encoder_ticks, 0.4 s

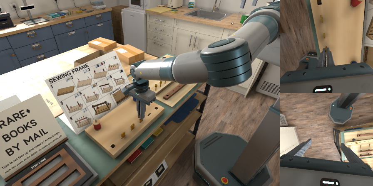R joints 111 56 -79 124 -63 106 -107, 438 -278 430, 0 0 -100, 0 100 0, 128. L joints 83 111 -110 106 84 -65 -77, 242 708 75, -1 1 -100, 95 30 0, 4. Torso joints 823. Base. Camera -259 1015 679, 67 -41 -62, -53 -85 -2
3314,2685,1152,3461,1331,3257,835,128,2997,3315,799,3258,3004,1313,1177,4,823,0,0,2048

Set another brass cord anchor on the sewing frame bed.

3314,2685,1152,3461,1331,3257,835,128,2995,3310,791,3256,3002,1322,1180,0,823,0,0,2048
